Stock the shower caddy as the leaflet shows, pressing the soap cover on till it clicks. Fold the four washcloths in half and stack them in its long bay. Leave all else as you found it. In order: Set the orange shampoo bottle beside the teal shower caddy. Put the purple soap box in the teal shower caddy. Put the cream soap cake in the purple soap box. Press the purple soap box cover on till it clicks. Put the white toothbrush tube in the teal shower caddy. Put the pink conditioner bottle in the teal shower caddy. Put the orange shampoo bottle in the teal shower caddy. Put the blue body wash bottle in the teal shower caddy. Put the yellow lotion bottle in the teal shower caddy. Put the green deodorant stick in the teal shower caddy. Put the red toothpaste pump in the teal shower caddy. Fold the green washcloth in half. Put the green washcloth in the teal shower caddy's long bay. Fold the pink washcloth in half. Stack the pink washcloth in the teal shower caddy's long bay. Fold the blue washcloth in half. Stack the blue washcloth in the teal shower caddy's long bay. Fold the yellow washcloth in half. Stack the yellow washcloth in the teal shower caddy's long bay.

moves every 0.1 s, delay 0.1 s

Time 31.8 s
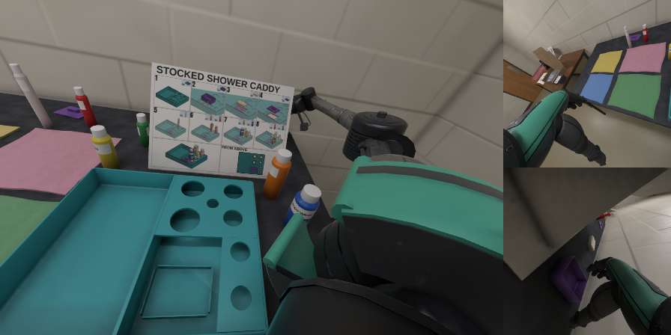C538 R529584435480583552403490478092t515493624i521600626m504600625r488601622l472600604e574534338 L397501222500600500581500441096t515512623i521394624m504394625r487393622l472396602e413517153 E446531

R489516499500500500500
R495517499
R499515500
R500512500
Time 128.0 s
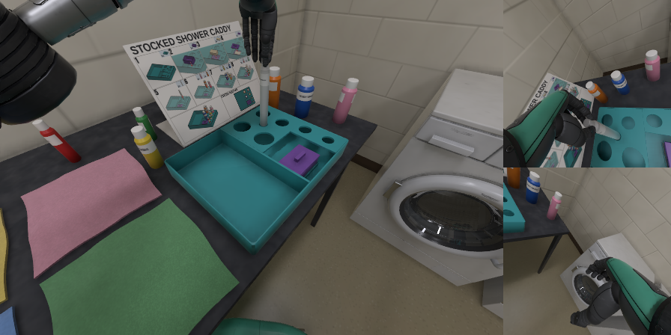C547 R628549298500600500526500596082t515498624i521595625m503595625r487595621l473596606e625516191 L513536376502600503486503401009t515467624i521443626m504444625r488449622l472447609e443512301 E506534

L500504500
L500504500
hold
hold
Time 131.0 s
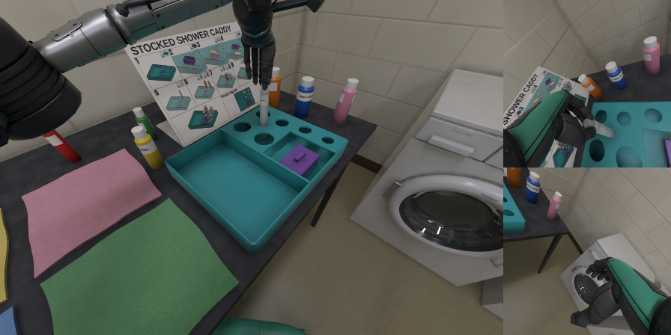C547 R628549298500600500526500596082t515498624i521595625m503595625r487595621l473596606e625516191 L513549376502600503486503401012t515469624i521441626m504442625r488448622l472446609e440518302 E506534

Lt500505500i500493500m500492500r500493500l500494500
Lt500510500i500488500m500488500r500487500l500485500
Lt500514500i500484499m500485500r500483500l499483500
Lt500517500i500483499m500484500r500481500l500479500
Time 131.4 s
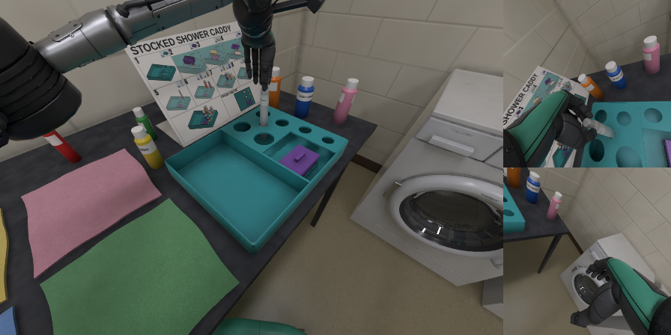C547 R628549298500600500526500596082t515498624i521595625m503595625r487595621l473596606e625516191 L513549376502600502486503401028t515476624i521433626m503433625r488438622l472436610e440518302 E506534

Li500487500m500486500r500481500l500485500
Lt500507500i500492500r500488500l501490500
Lt500502500r500492500l501494499
Lr500497500
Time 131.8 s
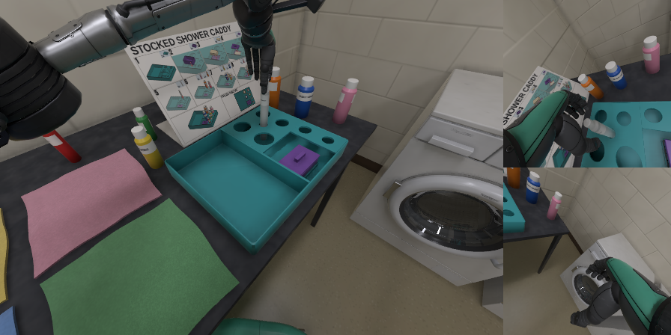C547 R628549298500600500526500596082t515498624i521595625m503595625r487595621l473596606e625516191 L513549376502600503486503401058t515490624i521417626m503417625r488418622l472417610e440518302 E506534

hold
hold
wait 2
R501494503t500506500i500495500m501495500r500494500l500492503 L500483499
R501488507 L498468498
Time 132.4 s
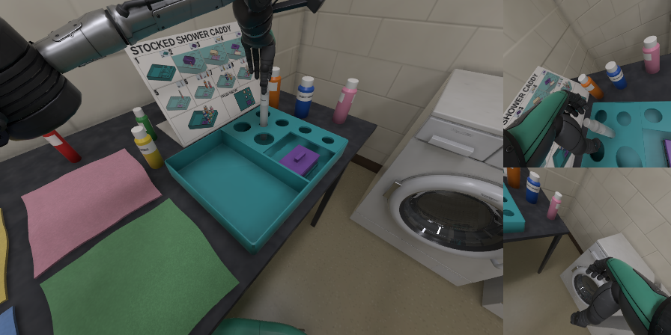C547 R628549298500600500526500596081t515498624i521595625m503595625r487595621l473596606e626517191 L513549376502600502486503401059t515490625i521417625m503417625r488416622l473414609e440517302 E506534

R502487508t500506500i500495500m500495500r500494500 L488470493499504500500e490487495
R501489506500499500500t500506500i500495500m500495500r500495500 L476483488499507501500e473494493
R500492503t500504500i500498500m500499500 L463493482499508501500e460499491
Rt500513500i500493500m500497500 L458499478499507501500
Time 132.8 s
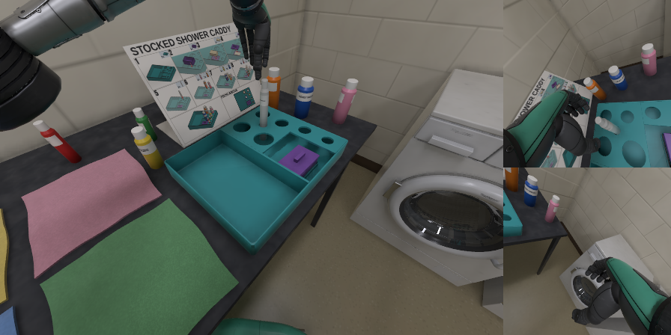C547 R628544301500600500525500597067t516506624i521588625m504588625r487588621l473588609e627518196 L506538372502600502480502402059t515490625i521417625m503417625r488416622l473414609e430514299 E506534

R500499500t500502500i500499500m500499500 L457501477499505501500
Rt500509500i500494500m500496500 L460502477499504501500
Rt499495500i500501500m500499500 L464502479499504501500
Rm500499500 L468502482498503501500
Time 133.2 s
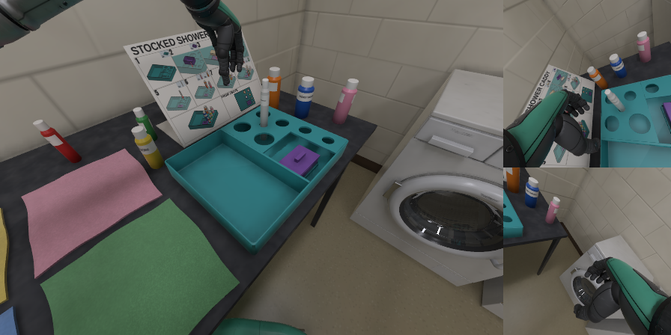C547 R628544301500600500525500597056t516513624i521583625m504585625r487586621l473588609e628518196 L489539363501600502472502404059t515490625i521417625m503417625r488416622l473414609e412517292 E506534

L473502485498502500500
Rt500498500 L479502488499502500500
L488501493
hold
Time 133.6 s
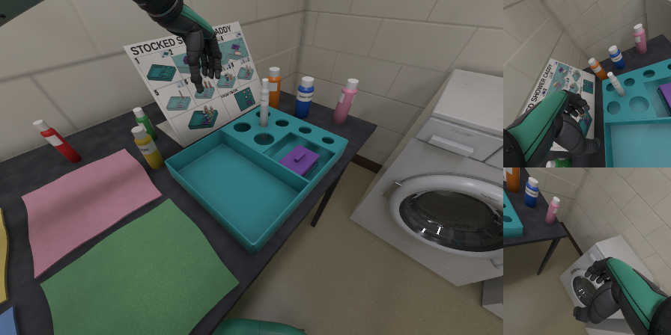C547 R628544301500600500525500597062t515508624i521585625m504585625r487586621l473588609e628518196 L479540357500600501469501405059t515490625i521417625m503417625r488416622l473414609e404519287 E506534

L500500500
hold
B500500501
B502496506
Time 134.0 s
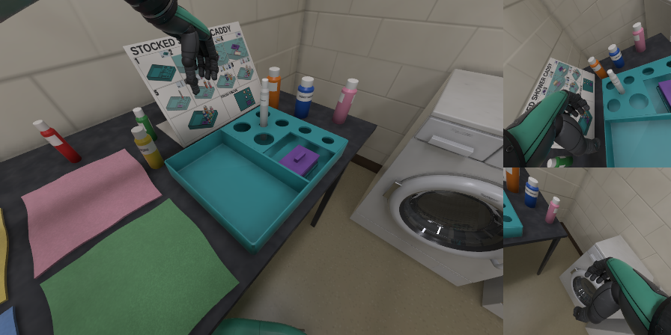C547 R628544301500600500525500597062t515508624i521585625m504585625r487586621l473588609e628518196 L478540356500600500469500405059t515490625i521417625m503417625r488416622l473414609e404519286 E506534

B505490517
B509483530
B512477542
B516471552
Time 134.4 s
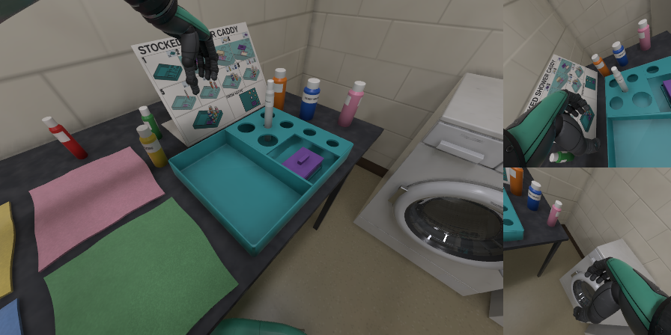C547 R628544301500600501525499597062t515508624i521585625m504585625r487586621l473588609e630518199 L478540356500600500469500405059t515490625i521417625m503417625r488416622l473414609e405519286 E506534

B519466561
B522462569
B523459574
B525457577
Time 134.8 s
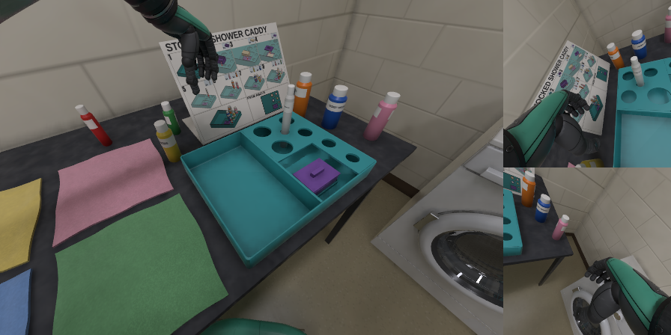C547 R628544301500600500525500597062t515508624i521585625m504585625r487586621l473588609e630518200 L478540356500600500469500405059t515490625i521417625m503417625r488416622l473414609e405519285 E506534

B525457579
B525458578
B523459574
B522462568
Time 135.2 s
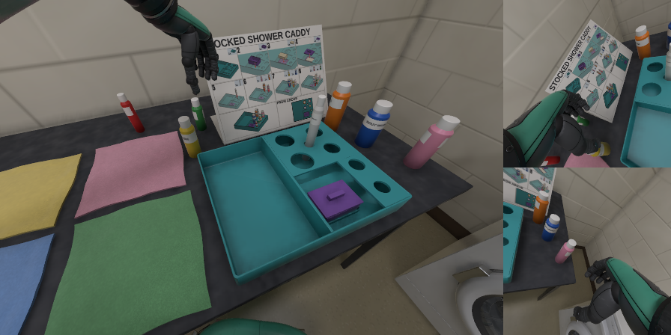C547 R628544301500600500525500597062t515509624i521585625m504585625r487586621l473588609e630518200 L478540356500600500469500405059t515490625i521417625m503417625r488416622l473414609e404519285 E506534

B519466561
B516471552
B512477541
R498498499500500500500 B508484529
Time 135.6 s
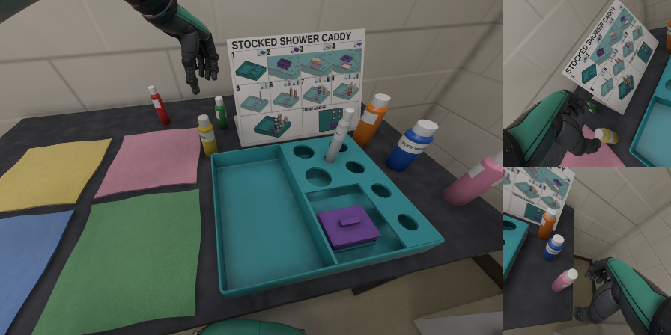C547 R628544301500600500525500597062t515509624i521585625m504585625r487586621l473588609e628518197 L478540356500600500469500405059t515490625i521417625m503417625r488416622l473414609e404519286 E506534

B505491516
hold
hold
hold
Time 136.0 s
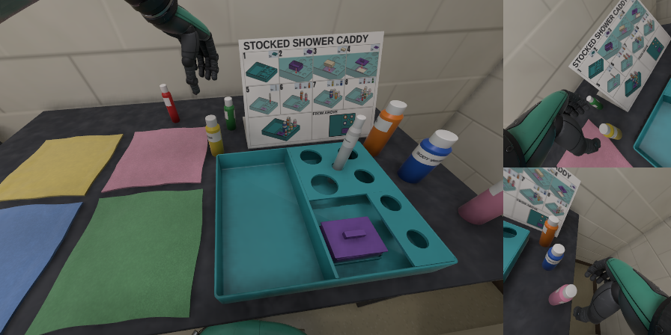C547 R628544301500600500525500597062t515509624i521585625m504585625r487586621l473588609e628518196 L478540356500600500469500405059t515490625i521417625m503417625r488416622l473414609e404519286 E506534

hold
hold
hold
hold
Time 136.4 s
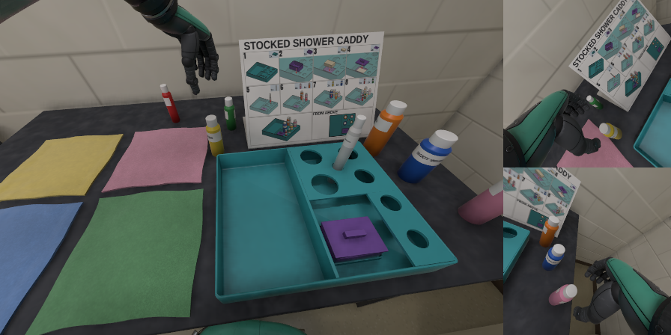C547 R628544301500600500525500597062t515509624i521585625m504585625r487586621l473588609e628518196 L478540356500600500469500405059t515490625i521417625m503417625r488416622l473414609e404519287 E506534

hold
E493499
E471497
E439494
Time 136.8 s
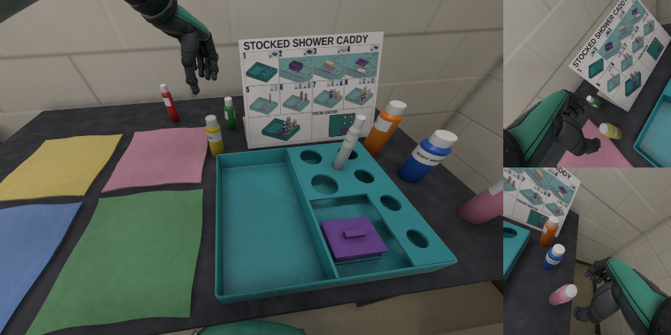C547 R627544303500600500524500597062t515509624i521585625m504585625r487586621l473588609e628518197 L477540356500600500470500404059t515490625i521417625m503417625r488416622l473414609e404519285 E505534

E411492
E397491
E405491
E433494
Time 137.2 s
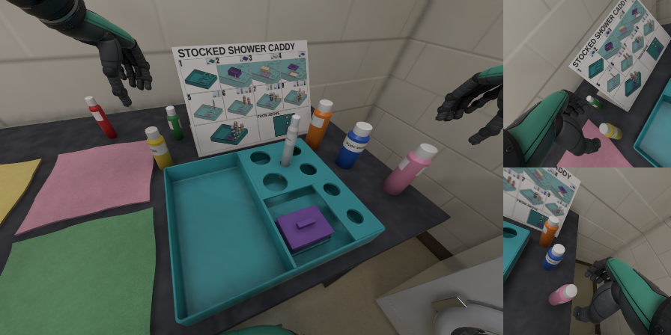C544 R595544340500600500489500599062t515509624i521585625m504585625r487586621l473588609e632518241 L435540338500600500505500400059t515490625i521417625m503417625r488416622l473414609e391520247 E484532

hold
hold
hold
hold
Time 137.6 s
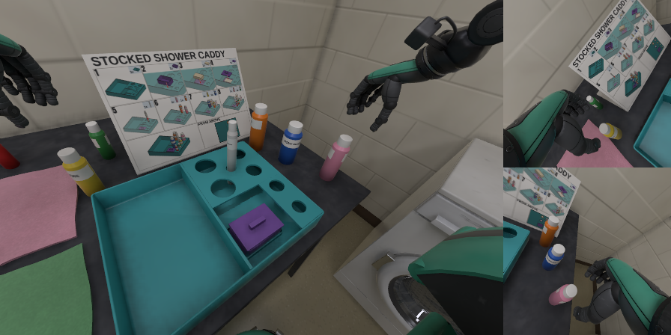C543 R575544353500600500473500596062t515509624i521585625m504585625r487586621l473588609e628518262 L418540324500600500522500402059t515490625i521417625m503417625r488416622l473414609e390520227 E474532

hold
hold
R496513502500499500500
R492525504500498500500
R494531504500497500500
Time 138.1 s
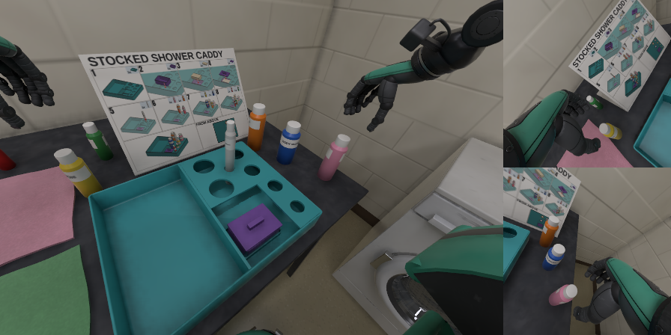C543 R574548354500600500471500596062t515509624i521585625m504585625r487586621l473588609e628519263 L418540324500600500522500402059t515490625i521417625m503417625r488416622l473414609e390520226 E474532

R497530502
R500526500
R500520499
R500512499
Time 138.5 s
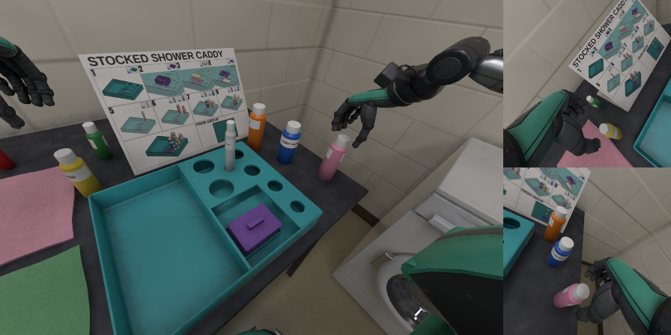C543 R573560355500600500469500595062t515509624i521585625m504585625r487586621l473588609e628518262 L418540324500600500522500402059t515490625i521417625m503417625r488416622l473414609e390520226 E474532

R500504500
hold
hold
Rt500503500i500497500m500497500r500497500l500497500
Rt500505500i500495500m500495500r500495500l500495500
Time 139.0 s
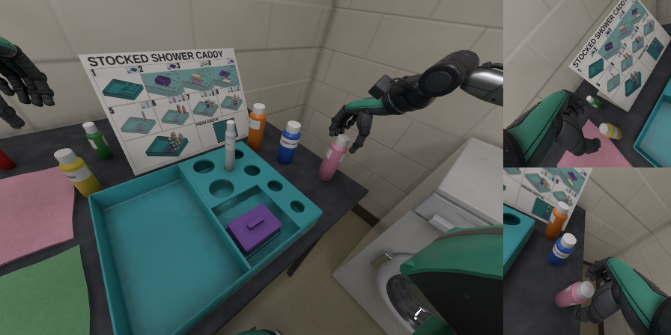C543 R573562355500600500469500595061t515509624i521585625m504585625r487586621l473588609e628518262 L418540324500600500522500402059t515490625i521417625m503417625r488416622l473414609e390520226 E474532

Ri500495500m500495500r500495500l500495500
Rt500504500i500495500m500495500r500495500l500495500
Rt500504500i500495500m500495500r500495500l500495500
Rt500504500i500495500m500495500r500495500l500495500
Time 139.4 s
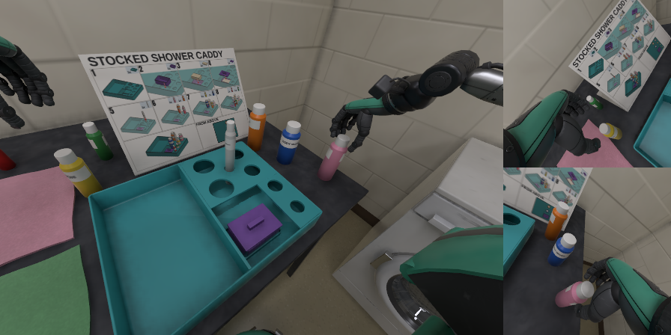C543 R573562355500600500469500595049t515514624i521578625m504578625r487579621l473581609e628518262 L418540324500600500522500402059t515490625i521417625m503417625r488416622l473414609e390520226 E474532

Rt500504500i500495500m500495500r500495500l500495500
Rt500504500i500495500m500495500r500495500l500495500
Rt500504500i500495500m500495500r500495500l500495500
Rt500504500i500495500m500495500r500495500l500495500
